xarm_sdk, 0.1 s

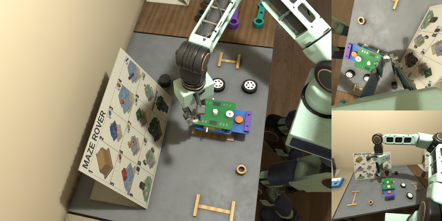R 380 235 166, 0 0 -100, 63 77 0, 24. Base. Camera 148 757 1140, 28 -44 -85, -90 -42 -8
arm.set_servo_cartesian([380.1, 234.5, 166.1, 179.7, -0.1, 140.7])
arm.set_gripper_position(146)
base.move(0.0, 0.0, 0.0)

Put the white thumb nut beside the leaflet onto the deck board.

arm.set_servo_cartesian([380.3, 217.4, 169.3, 180.0, -0.3, 149.6])
arm.set_gripper_position(122)
base.move(-0.2, 0.0, 0.0)
